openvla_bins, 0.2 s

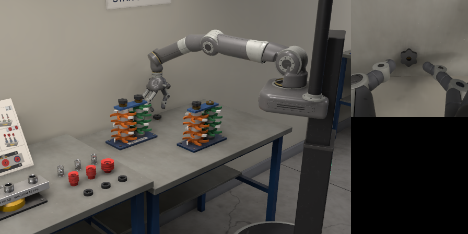R -100 -58 2497, 0 94 35, -77 22 -60, 53, tips 0 -39 176, 30 125 157, 0 37 178, -30 124 157. Base. Camera 903, 1 -94 -35

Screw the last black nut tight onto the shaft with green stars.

126 131 132 127 124 127 88 128 128 128 128 128 128 128 128 128 128 128 128 128 128 128
